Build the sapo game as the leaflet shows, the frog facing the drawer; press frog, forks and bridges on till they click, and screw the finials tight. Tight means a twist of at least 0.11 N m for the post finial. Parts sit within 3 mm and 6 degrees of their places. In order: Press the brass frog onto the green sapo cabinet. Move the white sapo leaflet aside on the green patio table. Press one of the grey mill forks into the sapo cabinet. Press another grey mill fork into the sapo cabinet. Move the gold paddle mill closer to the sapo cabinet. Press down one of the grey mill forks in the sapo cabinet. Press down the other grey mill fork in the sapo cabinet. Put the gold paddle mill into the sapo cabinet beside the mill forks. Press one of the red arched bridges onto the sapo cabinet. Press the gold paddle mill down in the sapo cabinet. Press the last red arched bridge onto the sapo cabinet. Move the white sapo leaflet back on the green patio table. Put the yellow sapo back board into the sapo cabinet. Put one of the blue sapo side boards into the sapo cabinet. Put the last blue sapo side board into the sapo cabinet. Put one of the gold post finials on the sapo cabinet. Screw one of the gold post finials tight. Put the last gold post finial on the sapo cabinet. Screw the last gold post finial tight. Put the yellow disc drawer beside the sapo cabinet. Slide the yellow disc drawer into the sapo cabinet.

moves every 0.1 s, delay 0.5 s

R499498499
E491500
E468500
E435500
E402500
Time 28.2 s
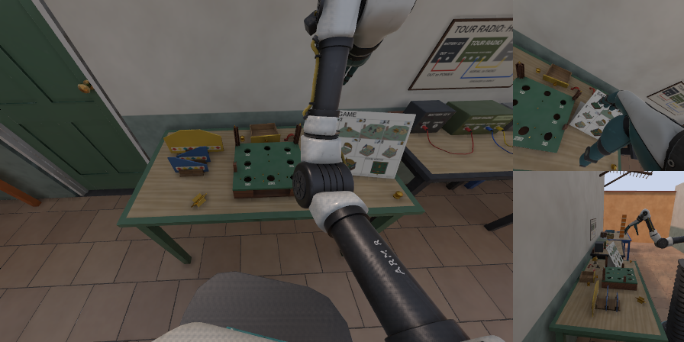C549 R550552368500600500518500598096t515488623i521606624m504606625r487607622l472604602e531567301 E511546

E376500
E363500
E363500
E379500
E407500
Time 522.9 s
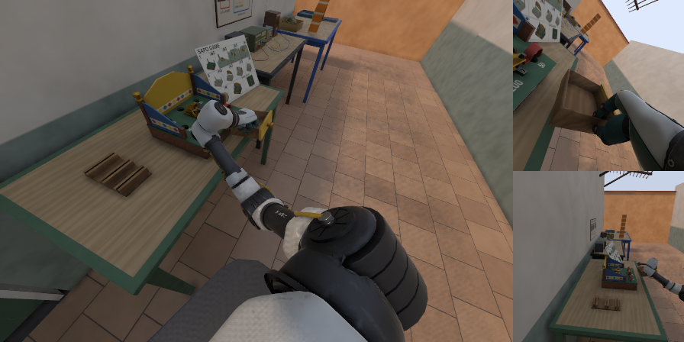C551 R499611390532592521551464578000t512540623i524551625m508556627r491541558l480539554e511614302 E454546

R499498499
hold
hold
hold
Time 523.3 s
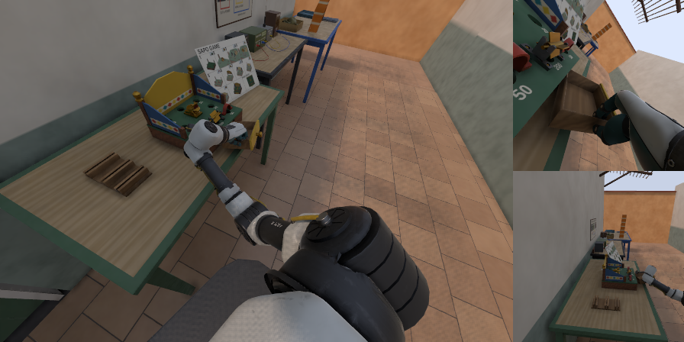C551 R491622385534592521542465584000t512540623i524551625m508556627r491541558l480539554e508618295 E454546

hold
R500498500
hold
hold
R499497499
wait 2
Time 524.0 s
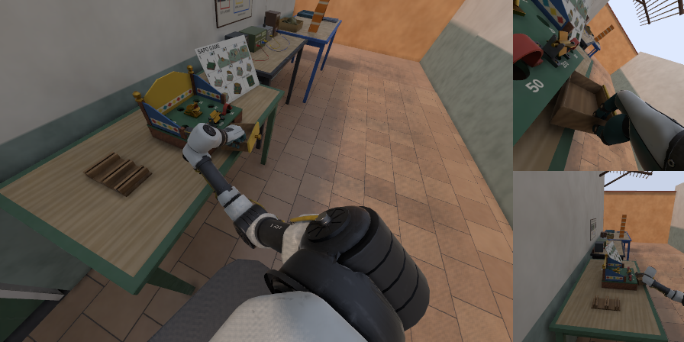C551 R490622385533592521541465584000t512540623i524551625m508556627r491541558l480539554e508618295 E454546

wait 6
R501497498502502500500
R502496497503504500500
R503496497503505501500
R503497497503505501500
R504497497503506500500
R503497496503506500500
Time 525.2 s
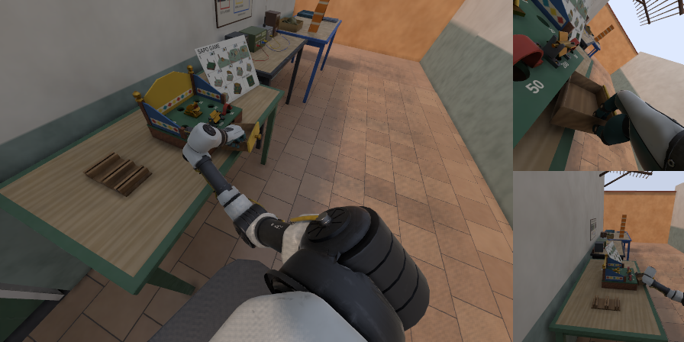C551 R490622386533592521541465584000t512540623i524551625m508556627r491541558l480539554e508617295 E454546

hold
hold
hold
R499498500501502500500
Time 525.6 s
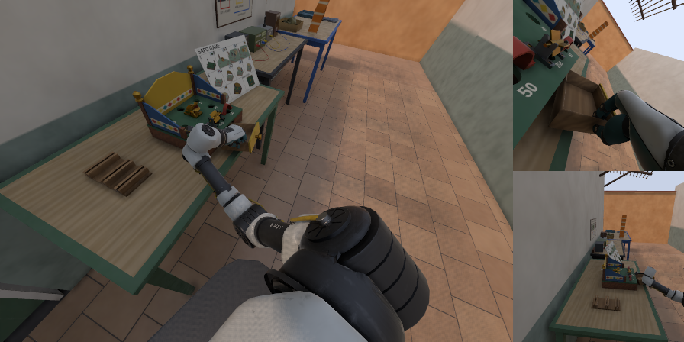C551 R491622385534591522548463580000t511541623i524550625m508556627r491541558l480539554e508617295 E454546

R498498500502504499500
R497497500503506499500
R497498500503506499500
R497497500503506499500
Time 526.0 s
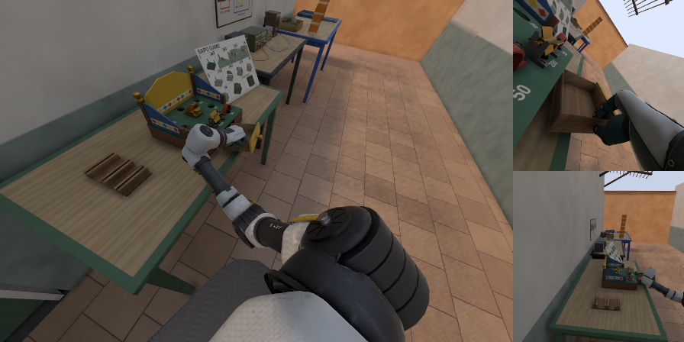C551 R492622384535591522551461577000t511541623i524550625m509557627r491541558l480539554e507617295 E454546

R497498499503506499500
R497497499503506499500
R498498499502505499500
R499497499502503499500
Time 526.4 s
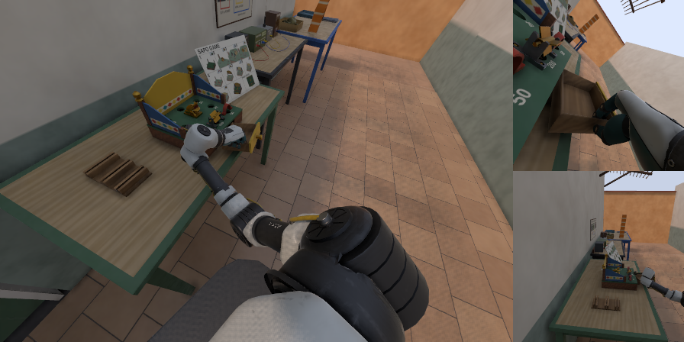C551 R491622385537590522555459573000t510541623i523550625m509557627r491541558l480539554e505616296 E454546

hold
hold
R498498500501501501500
R496499501501503502500
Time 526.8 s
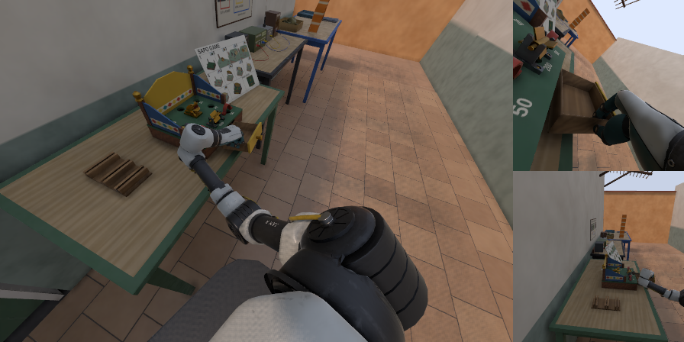C551 R490622385540589522560457567000t510541623i523550625m509557627r491541558l480539554e502614297 E454546

R495499502502503502500
R495499501502503502500
R496500500502503502500
R496499500
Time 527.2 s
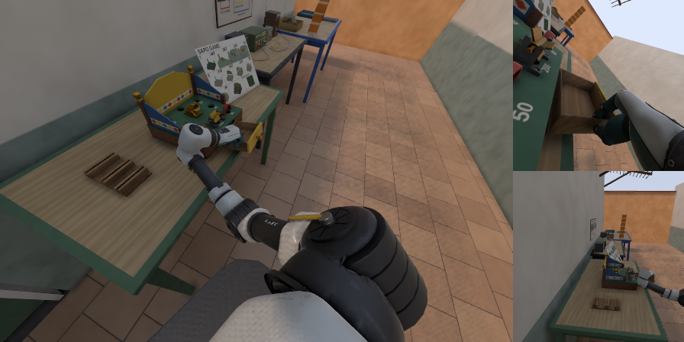C551 R490621385541589522562455565000t510541623i523550625m509557627r491541558l480539554e501614298 E454546

R497498500501501501500
hold
hold
hold
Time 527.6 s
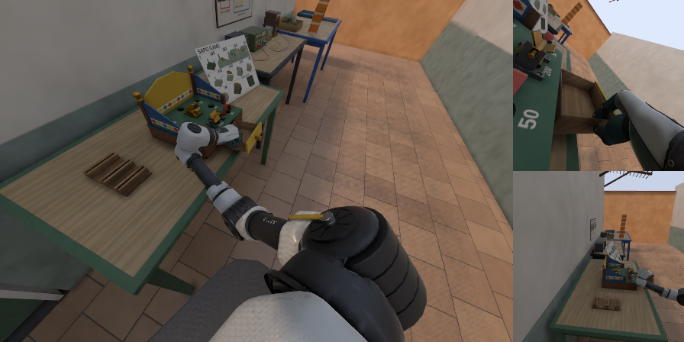C551 R488622386539589522566456561000t510541623i523550625m509557627r491541558l480539554e499612299 E454546

hold
hold
R498499499502501500500
R496500499
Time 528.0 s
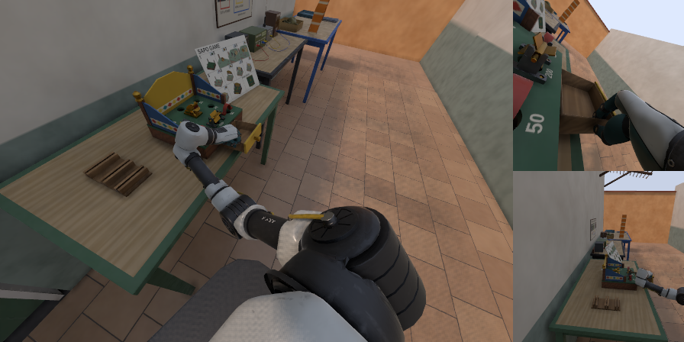C551 R487623387538590522567457560000t510541623i523550625m509557627r491541558l480539554e498611299 E454546

R496500499503500499500
R498498499505500498500
R499498500
R499498501
R498497502501501500500
R496497501501502500500
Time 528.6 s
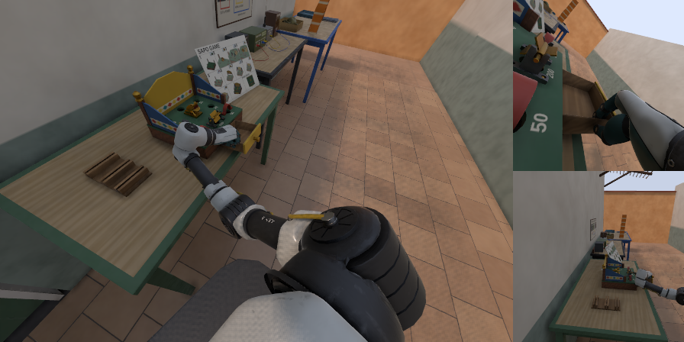C551 R486623387538589524568455558000t510541623i523550625m509557627r491541558l480539554e498611299 E454546

R495495500499502500500
R495492499498501501500
R495491500498500502500
R500500498501500499500
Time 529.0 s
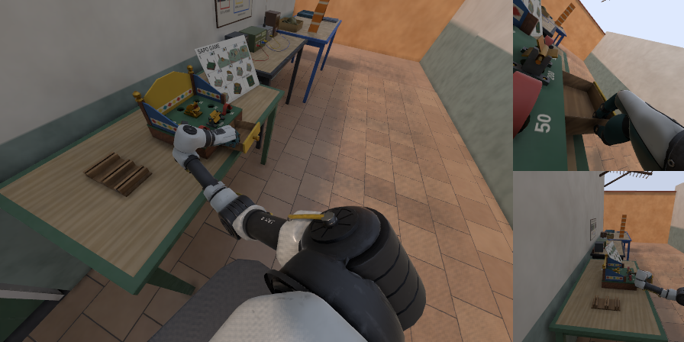C551 R486623388540588526568453557000t509541623i523549625m509557627r491541558l480539554e497611299 E454546

R501502498
hold
R500497499
hold
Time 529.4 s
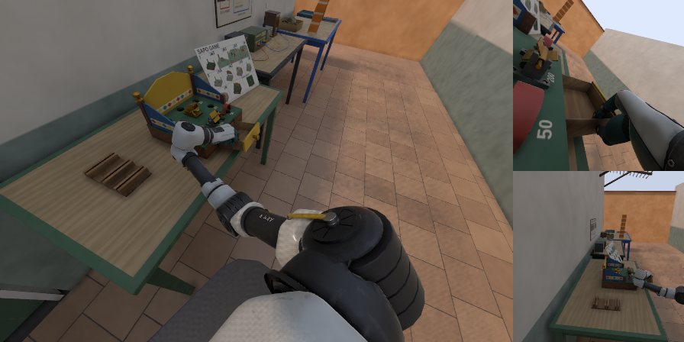C551 R485622388539589523570455556000t506543621i523549624m509557627r491541558l480539554e495609301 E454546

hold
R502497497501499500500
R505497496
R505497496502500500500
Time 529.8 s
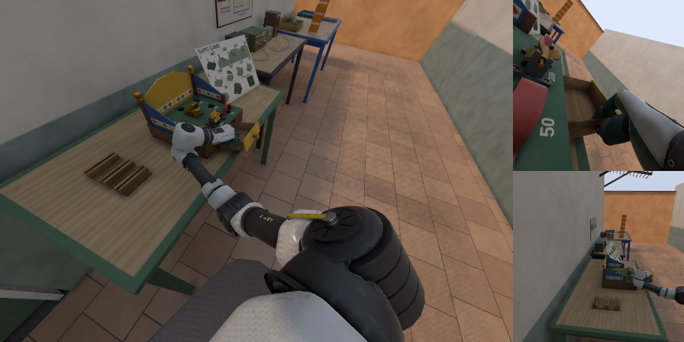C551 R485623388541588524569453555000t506543621i523548624m509557627r491541558l480539554e496609300 E454546

R503498497503501501500
R502498498504502501500
R502498498504502501500
R503498498503502501500
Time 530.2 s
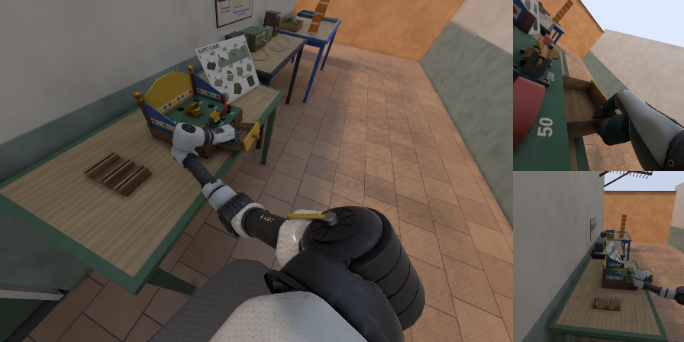C551 R486623387540588525569453556000t506543621i523548624m509557627r491541558l480539554e497610299 E454546

R503499498503502501500
R502498498
hold
hold
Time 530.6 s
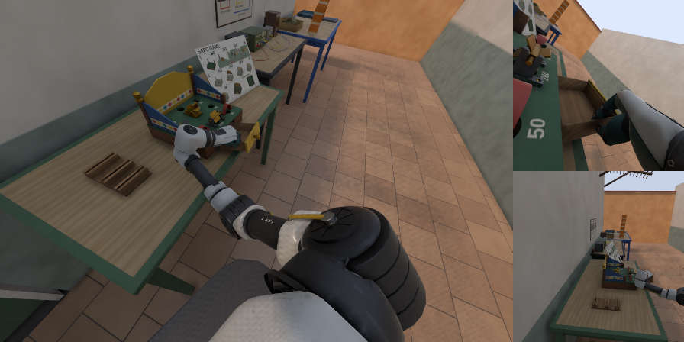C551 R487623387540588527571452552000t505544621i523547624m509557627r491541558l480539554e498611299 E454546

hold
R499497500
R498497502
R498498503
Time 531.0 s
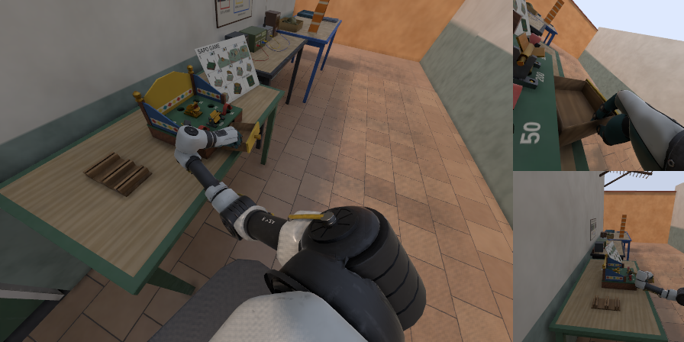C551 R488623387540587528572451549000t505544621i523547623m509557627r491541558l480539554e499612299 E454546

R499498503
R499499503501499500500
R499498502
R499498501
R499498501
R499498501
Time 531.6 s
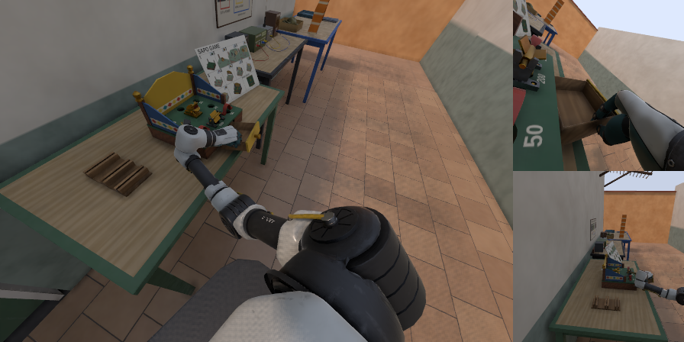C551 R488623388540587528572451549000t505544621i523547623m509557627r491541558l480539554e498611300 E454546

R499497501
R499497501
R500498499
hold
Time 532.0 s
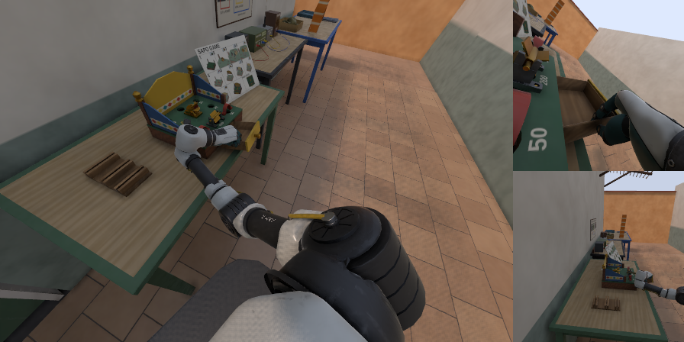C551 R487624389539587529572451549000t504544621i523547624m509556627r491541558l480539554e498610300 E454546

hold
hold
hold
hold
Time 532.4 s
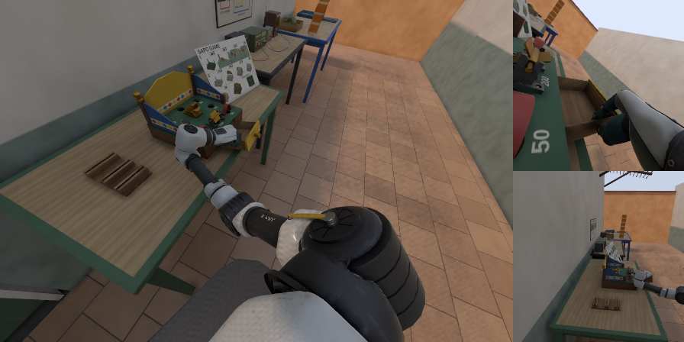C551 R487624390540587529572451549000t504544621i523547624m509556627r491541558l480539554e497610301 E454546

R498497499
R497496499
R495496499
R495496499
R495497499
R494497498
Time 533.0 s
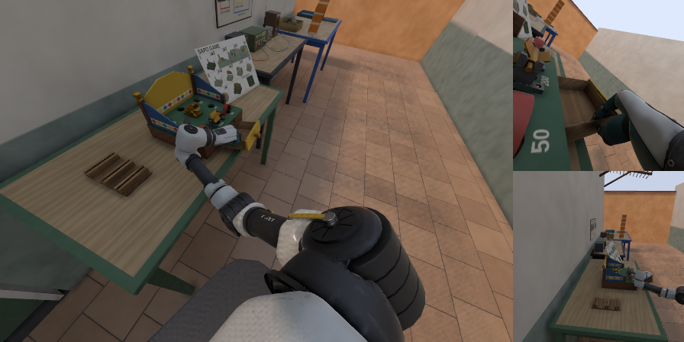C551 R487624390539587529572451549000t504544621i523547624m509556627r491541558l480539554e497610300 E454546

R494497498
R494497498
R495497499
hold
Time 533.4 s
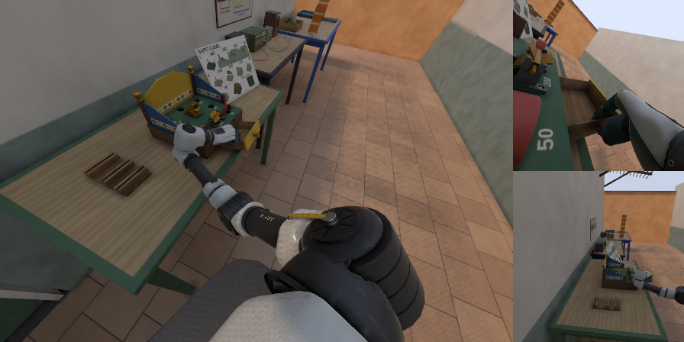C551 R486623390540587529572451549000t504544621i523547624m509556627r491541558l480539554e496609301 E454546

hold
hold
R500497499501500500500
R499496499503501500500
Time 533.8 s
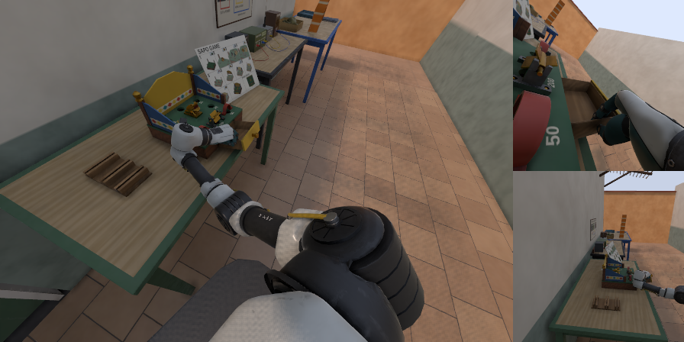C551 R483623389540587529572451549000t504544621i523548624m509556627r491541558l480539554e494608301 E454546

R499495499504502500500
R499495499505502500500
R500495498505501500500
R500496498505501500500
R500496497504501500500
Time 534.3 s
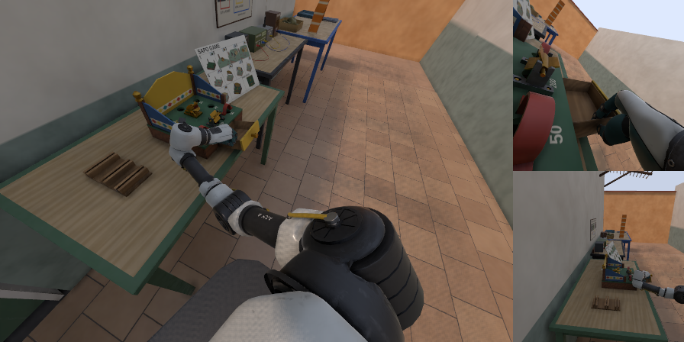C551 R483623389540587529572451549000t504544621i523548624m509556627r491541558l480539554e494607301 E454546

R500496497504500500500
hold
hold
hold
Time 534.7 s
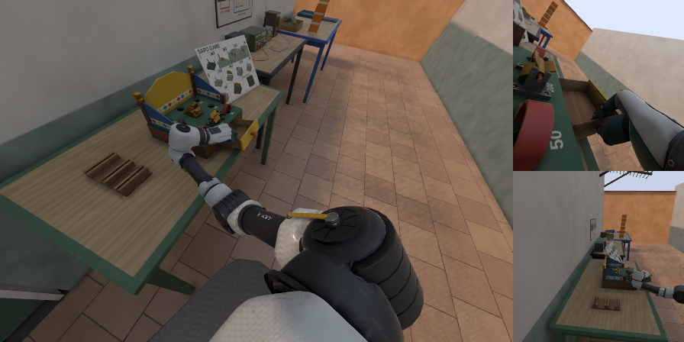C551 R483622389540586532574449544000t504544621i523547624m509556627r491541558l480539554e494607301 E454546

R499497498502500501500
R498499499502500502500
R497500500501499504500
R496501501501499505500
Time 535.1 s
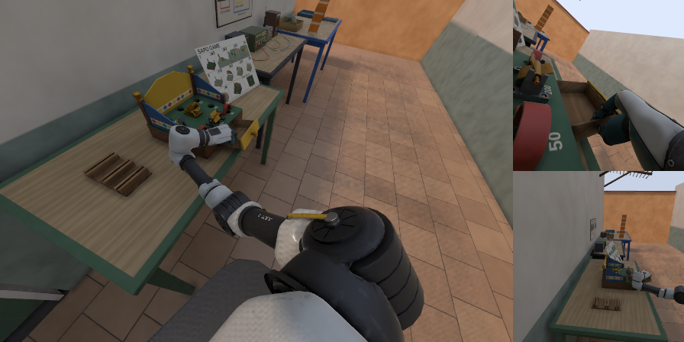C551 R483622389541584535574447541000t504545620i523547624m509556627r491541558l480539554e494608300 E454546

R496501500501499505500
R496501500501499506500
R496500499501499506500
R496500500502498505500
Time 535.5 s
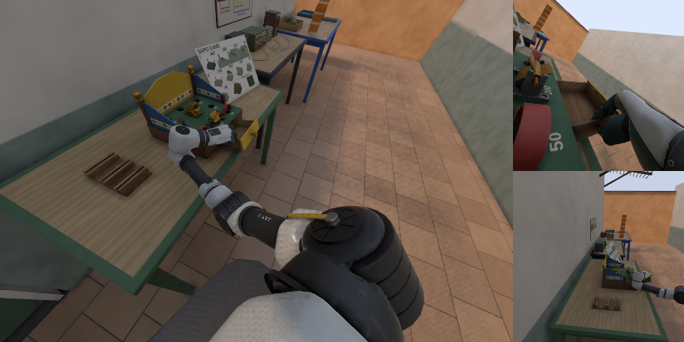C551 R482622390538585536576449541000t503545620i523547624m509556627r491541558l480539554e494608300 E454546

R495500500502498505500
R495500500502497505500
R495499499501497505500
R495500499501497504500
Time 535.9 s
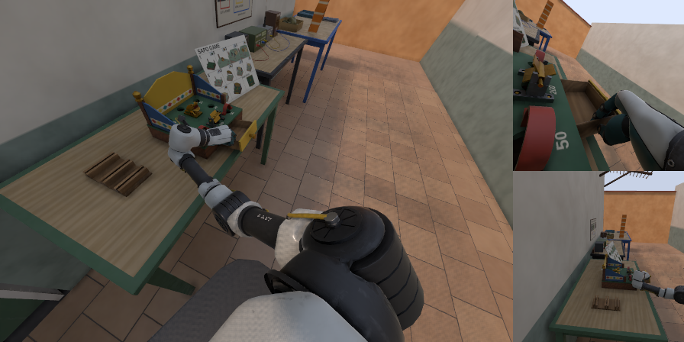C551 R480624390531588536580455541000t504545620i523547624m509556627r491541558l480539554e494608300 E454546

R495500500501497504500
R496500500501495504500
R496499500501495504500
R496499500501495503500
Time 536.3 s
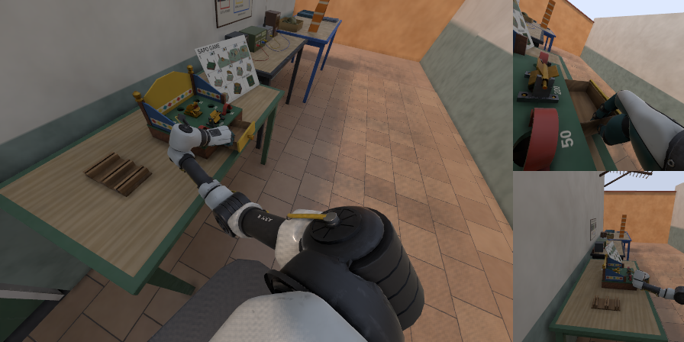C551 R478625391523589539581460543000t504545620i523548624m509556627r491541558l480539554e494609299 E454546

R495498500501495503500
R496498500500495503500
hold
hold
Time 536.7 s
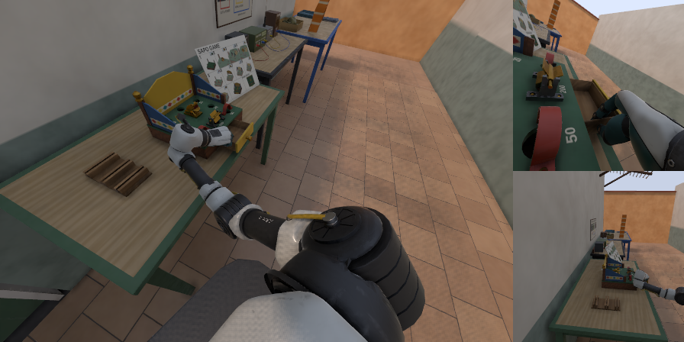C551 R476626392516590540581465547000t504545620i523548624m509556627r491541558l480539554e495610298 E454546

hold
Rt510519492i497489495m497487494l500499500
R500496499501500500500t502503499i499498499m500498499l499500500
Rt500498500i500502500m500502500l500501500
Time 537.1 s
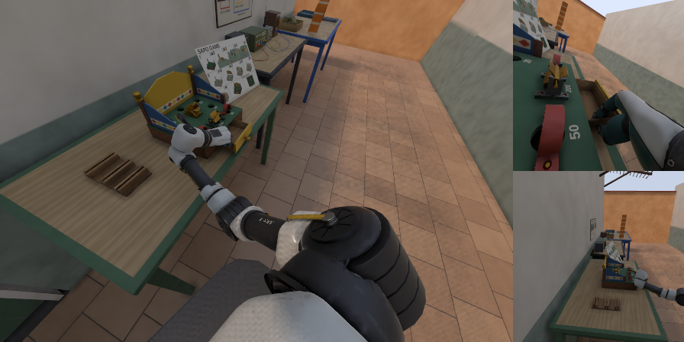C551 R475626392510591541580468551000t504545621i523549624m509556627r491541558l480539554e496611298 E454546

R501496499t500497500i500503500m501503499l501500500
R501496498t503492501i501510501m500508499r500500501l501500501
R501494499t508478502i501518500m499517498r500500503l500500502
R500485499t509479503i500517500m498513499r500499503l500500502
R500472499t507487502i499512500m498507499r499501505l500501503
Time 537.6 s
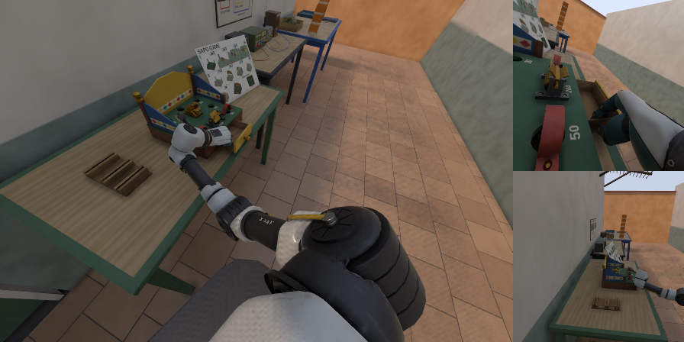C551 R475626393510591541580468550000t503543621i524550625m509558627r491541557l479539554e496611298 E454546

R502459498499499500500t504497501m499500500r499500505l500500503
R506454499498498500500l500500503
R516463503496493501500t502501500i500501500r500499503
R524478507493488503500
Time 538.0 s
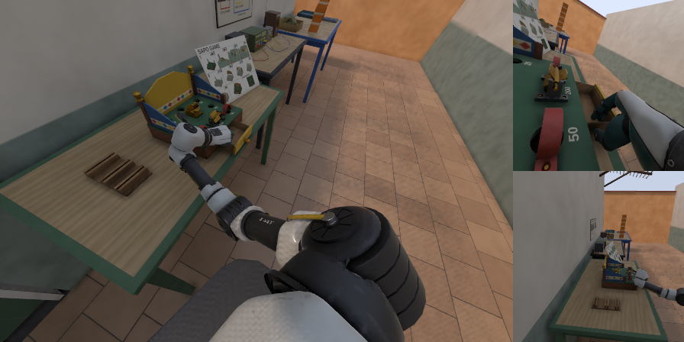C551 R475624393510590541580468551029t510525623i525566625m508572625r491541560l479539556e496610298 E454546

R529490508490485503500
R529494509490484503500
R528497509490484503500
R528497508491484503500
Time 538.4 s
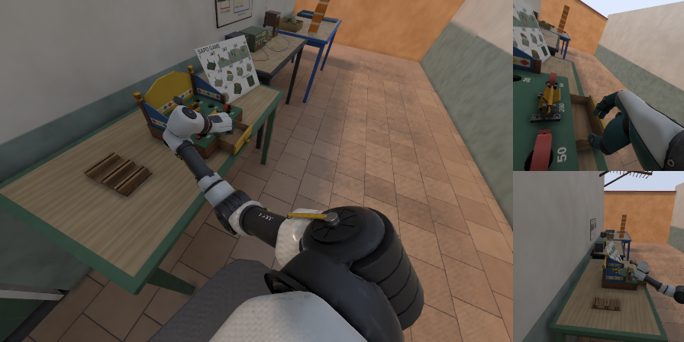C551 R478608393508592539578470555035t514522624i524571625m507572625r490540565l479539559e496608302 E454546

R529498508491484503500
R528500508491484503500
R527506508491485503500
R523513507492487503500
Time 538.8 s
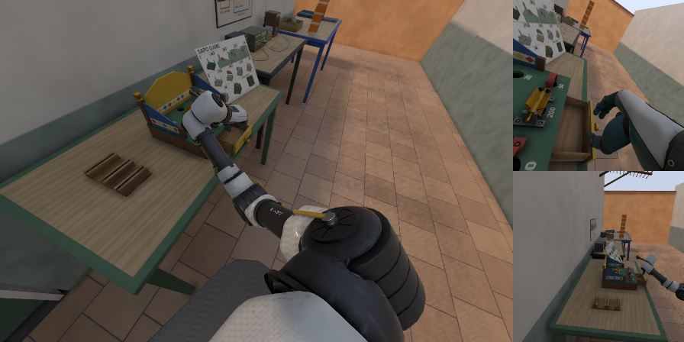C551 R489606397496596526565482574035t515522624i524572625m507572625r490540566l479539559e511609310 E454546

R515520504495492502500
R505523501
R500516499
hold
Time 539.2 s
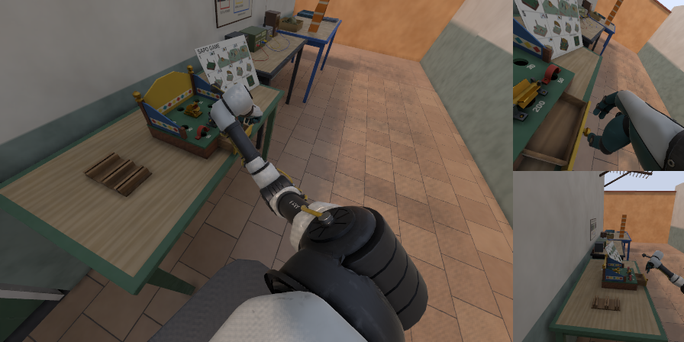C551 R498607400489598514549493587035t515522624i524572625m507572625r490540566l479539559e526607315 E454546

hold
hold
hold
R500509499
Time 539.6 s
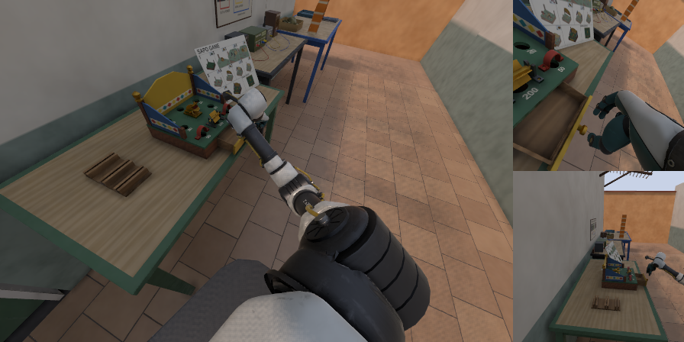C551 R503616401486599506540500592035t515522624i524572625m507572625r490540566l479539559e541605316 E454546

R500519499
R497524500
R492520502
R485513505
R478504507500501500500
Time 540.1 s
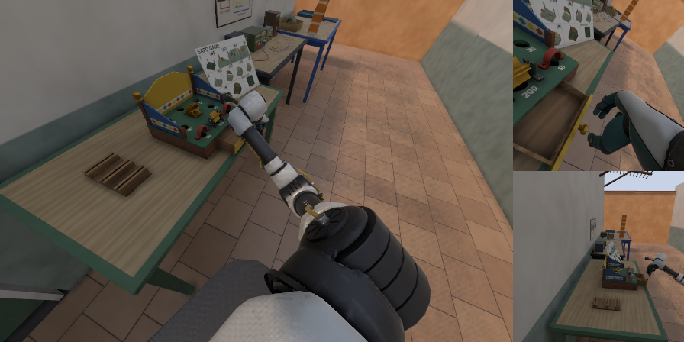C551 R503616401486599507540500592035t515522624i524572625m507572625r490540566l479539559e541606315 E454546

R474499509
R474499509
R475498509
R474498509500499500500
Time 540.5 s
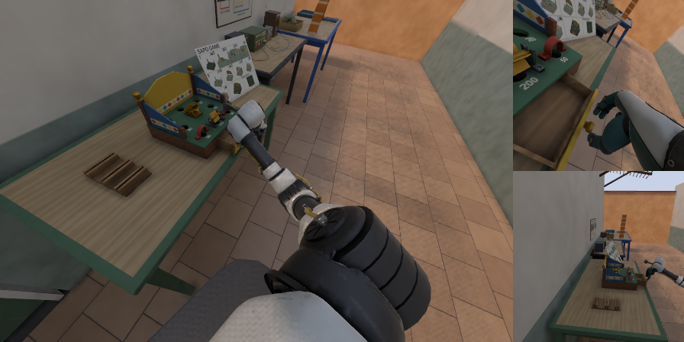C551 R502625402486599506540500592035t515522624i524572625m507572625r490540566l479539559e540609313 E454546

R469498510i502503501
R473499509i502502501
R486498504i501501501
Ri502500500
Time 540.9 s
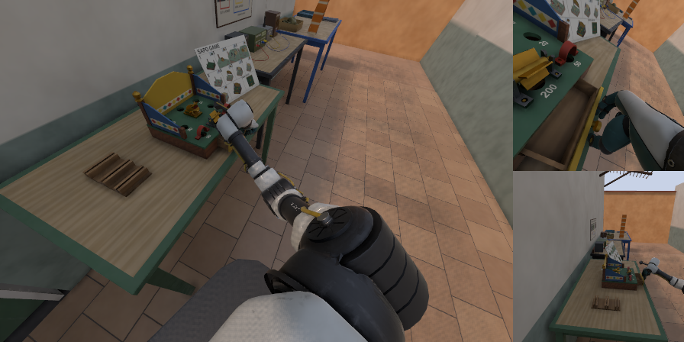C551 R493627406487599506542500591035t515522624i522570625m507572625r490540566l479539559e524608314 E454546

hold
Ri500499500
R500498499i499500500
hold
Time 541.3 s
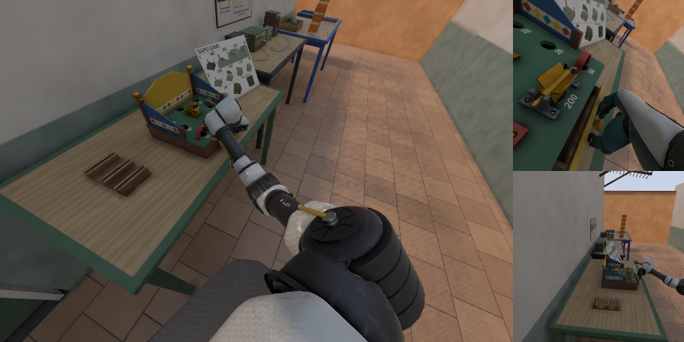C551 R483627410486599505541501591036t515522624i523573626m507572625r490540566l479539559e514604316 E454546

hold
R499498500
R497497501
R496497501
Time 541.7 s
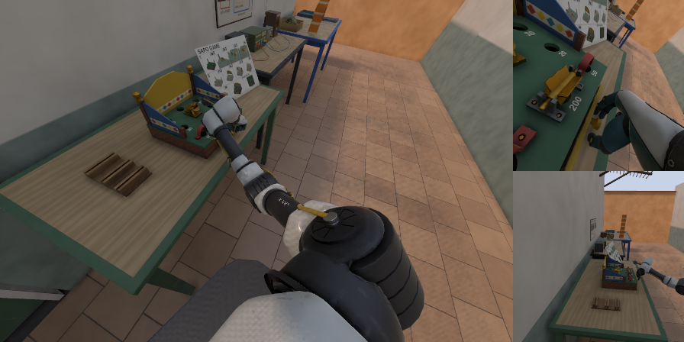C551 R482627410486599506541500591035t515522624i525572626m507572625r490540566l479539559e514604316 E454546

R496498501
R496499501
R495498501
R495498501
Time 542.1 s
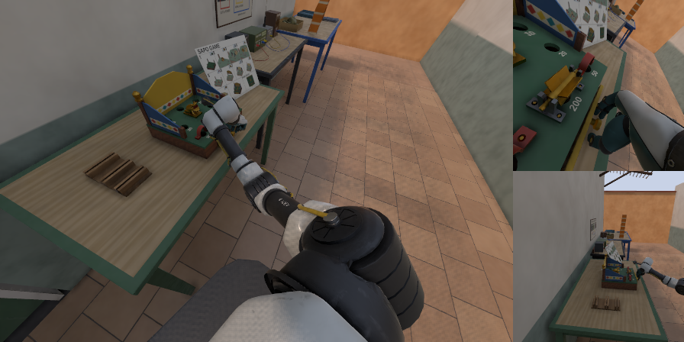C551 R482627410486599506541500591035t515522624i524572626m507572625r490540566l479539559e513604316 E454546

R495497501
R500498498
Ri502501500
hold
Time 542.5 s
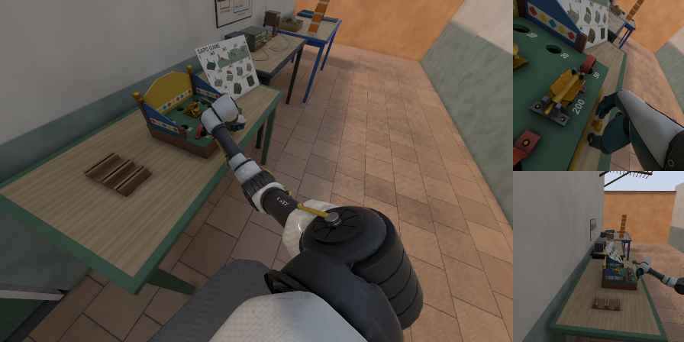C551 R480627411486599506541500591035t515522624i523572626m507572625r490540566l479539559e511603316 E454546

Ri502500499
hold
R499497499
Rt500492500i501509500m499508500
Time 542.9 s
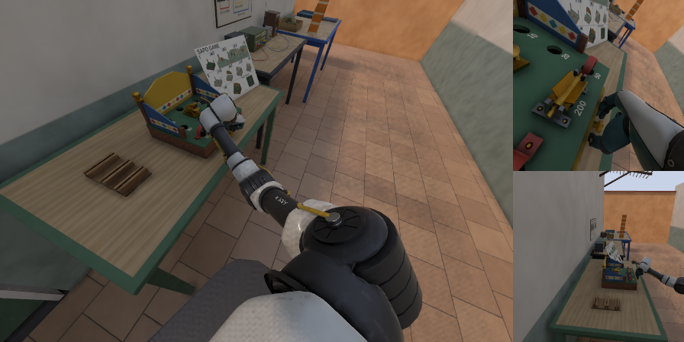C551 R480627412486599506541500591035t515522624i523572626m507572625r490540566l479539559e511603316 E454546

R501497499t500480501i502524500m499520500
R505495498t500480500i502527499
R510487495t500487500i501524498
R514477493
R516465491i499497501
R517458491i499491502
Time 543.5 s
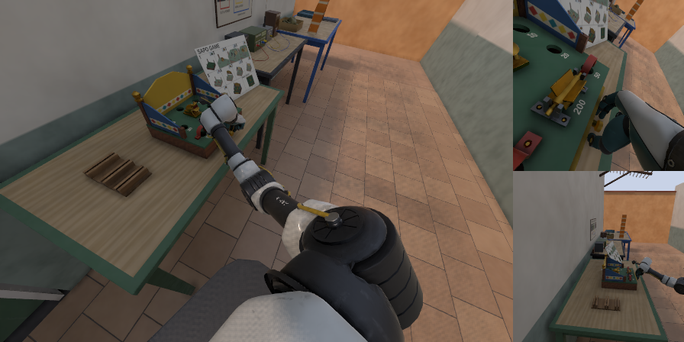C551 R480627411486599506541501591043t515518624i524575625m506577626r490540566l479539559e511603316 E454546

R515452492i499491502
R512450494
R508451495
R506455495
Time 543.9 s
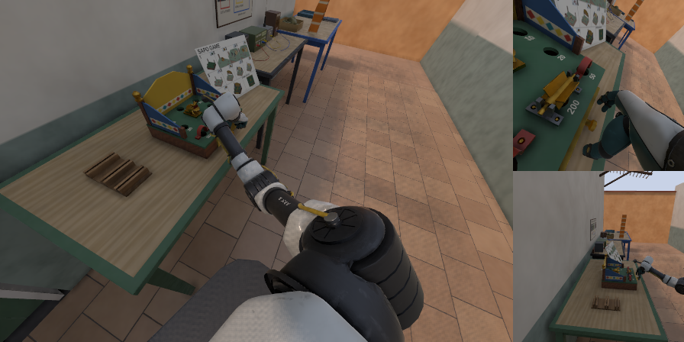C551 R484622410486599506541500591081t515501624i525602623m506592625r490540566l479539559e515603317 E454546

R505461496
R504470497
R502482497
hold
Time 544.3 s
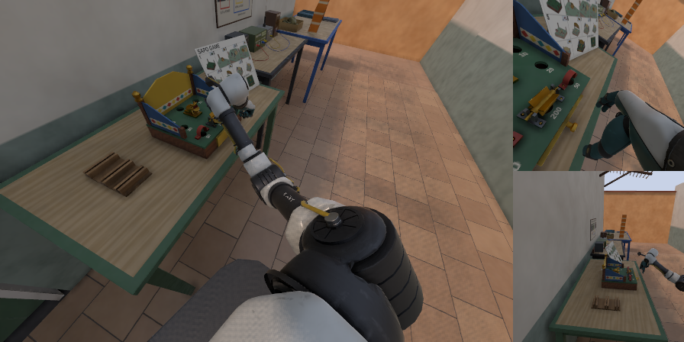C551 R490602407486599506541500591077t515501624i524593626m506592625r490540566l479539559e518598322 E454546

hold
hold
hold
hold
